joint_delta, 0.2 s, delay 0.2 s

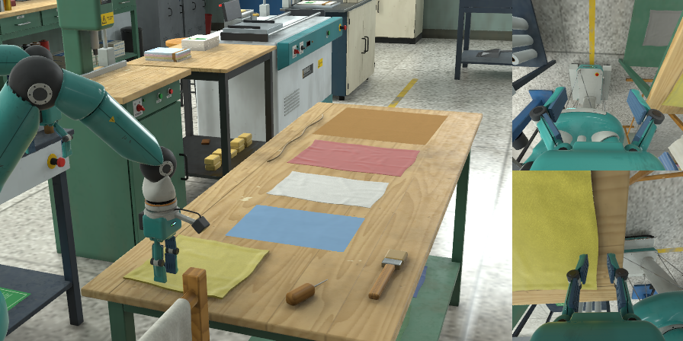R joints 46 11 114 -20 41 60, 305 -500 45, 1 0 -100, -100 5 -1, 32. L joints -37 50 59 -16 83 40, 510 -75 193, 0 0 -100, 0 -100 0, 96. Torso joints 474. Camera -875 -1189 730, 87 36 -33, 37 -93 -3

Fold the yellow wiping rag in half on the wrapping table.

R517537500485458505500 L500500500500501500500
